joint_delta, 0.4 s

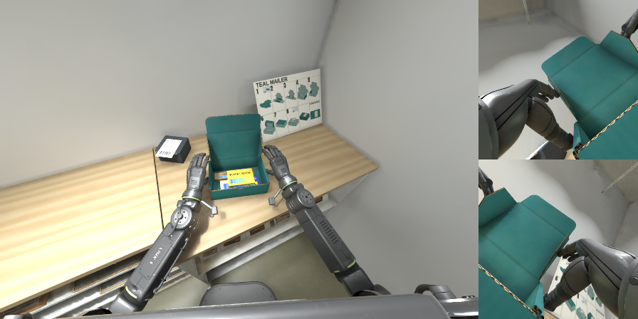R joints -2 22 -18 109 128 3 -107, 547 -130 971, 83 31 -47, 44 17 88, 81, tips 13 -7 103, 17 83 106, 3 89 105, -11 90 102, -23 88 86. L joints -5 18 -27 114 -72 -22 82, 520 100 971, 87 -15 -47, -46 8 -88, 80, tips 14 7 103, 18 -82 106, 3 -89 105, -11 -90 102, -24 -88 86. Torso joints 776. Base. Head -3 48. Camera 131 -4 1445, 67 -3 -74, -5 -100 0

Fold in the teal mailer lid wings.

R485538477527512538508498t501501500i501495502m500500500r500500500l500500500 L488520481524559469448499t502500500i501500500m500500500r500500500l500500500 B500500500 E499500
